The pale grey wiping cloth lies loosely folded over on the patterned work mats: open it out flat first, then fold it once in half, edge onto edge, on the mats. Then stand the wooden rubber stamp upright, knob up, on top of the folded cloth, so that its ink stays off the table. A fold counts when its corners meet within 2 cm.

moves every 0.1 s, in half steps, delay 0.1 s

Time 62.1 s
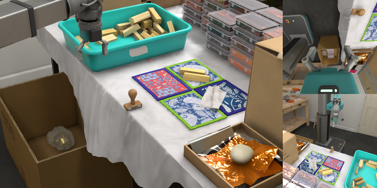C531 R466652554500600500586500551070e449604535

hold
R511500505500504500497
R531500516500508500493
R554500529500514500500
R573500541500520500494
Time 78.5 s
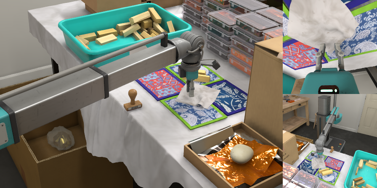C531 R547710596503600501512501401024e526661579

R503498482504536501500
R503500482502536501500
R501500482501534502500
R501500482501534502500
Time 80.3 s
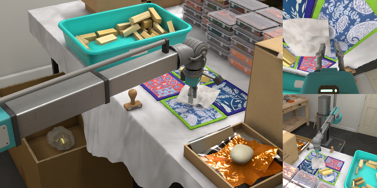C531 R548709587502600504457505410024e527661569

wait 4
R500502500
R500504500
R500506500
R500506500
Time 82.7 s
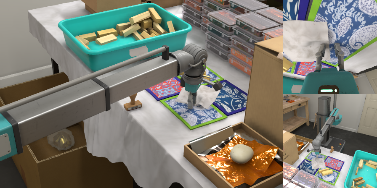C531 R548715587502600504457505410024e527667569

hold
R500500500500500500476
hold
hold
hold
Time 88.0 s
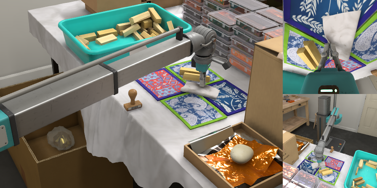C531 R561714617504600503458505409001e540665599

R500502500
hold
hold
R500500500
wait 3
R499500502500500500516
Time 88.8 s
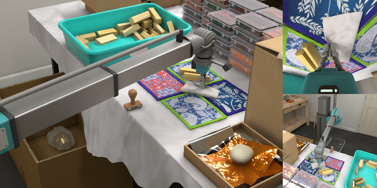C531 R561714617504600503458505409001e540665599

hold
R500500500
hold
hold
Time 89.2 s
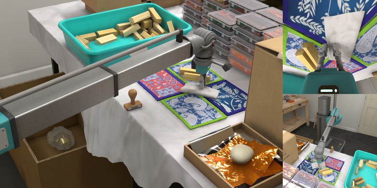C531 R561714617504600503458505409018e540665599

hold
R500498500
R500488500e500488500
R500470500e500472500
R500454500e500458500
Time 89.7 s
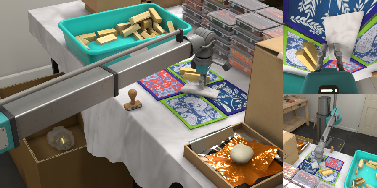C531 R561711617504600503458505409018e540662599

R500444500e498454499
R500444500e498456499
R500442500e498456499
R500444500e500456500
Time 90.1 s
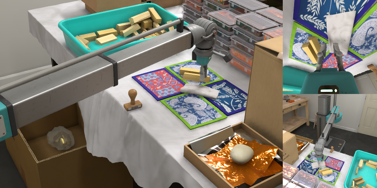C531 R561702617504600503458505409018e540652598

R500452500e500456500
R500468500e499468502
hold
hold
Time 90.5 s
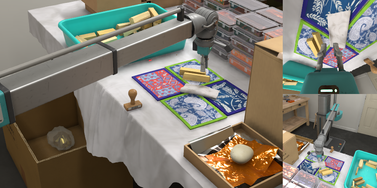C531 R561694617504600503458505409018e540646599

hold
hold
R481498492500500500503
R460498481500500500508
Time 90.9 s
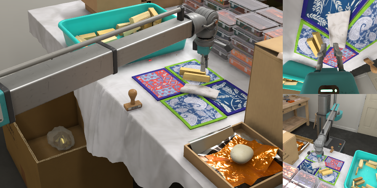C531 R559695616504600503458505409018e539646598

R436498470499500502500
R422500462498500501511
R415500457498500501500
R413500457499500502508
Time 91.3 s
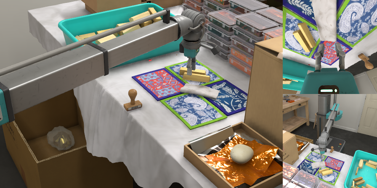C531 R542694608503600502458503409032e524646591

R414500459499500502500
R412500459498500501508
R412500459
R414500459499500502507
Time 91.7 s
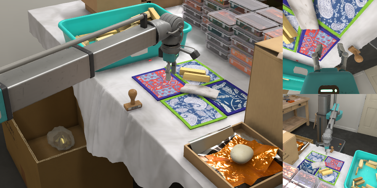C531 R525694600503600501458502409042e505646581

R414500459499500504500
R414500459499500504507
R414500459
R418500460498500501506
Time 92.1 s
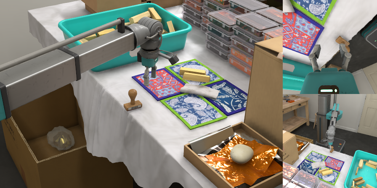C531 R506694591501600501458501409052e488646572

R433500467
R451500477
R474500488499500502500
hold
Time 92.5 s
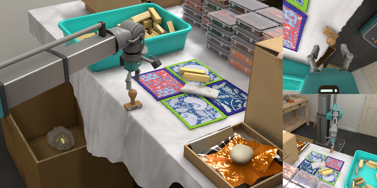C531 R495694586500600500458500409055e477646567

hold
hold
R500500500
R500506500
R500518500e500518500
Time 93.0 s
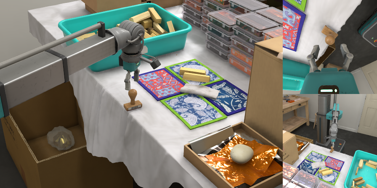C531 R495695586500600500458500409055e478646567

R500534500e500534500
R500546500e500542500
R500548500e500546500
R500540500e500540500
